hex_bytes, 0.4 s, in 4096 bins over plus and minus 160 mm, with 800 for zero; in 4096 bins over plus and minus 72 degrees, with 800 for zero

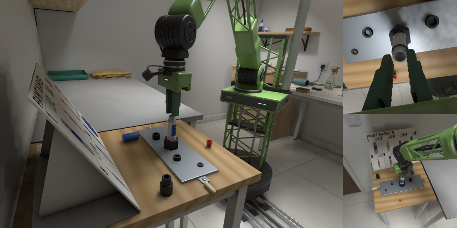R 10 218 597, 0 100 0, -54 0 84, 21. Base. Camera 1139, 1 34 94, 100 -3 0

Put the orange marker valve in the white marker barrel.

50D6B783F800800800B57800800800
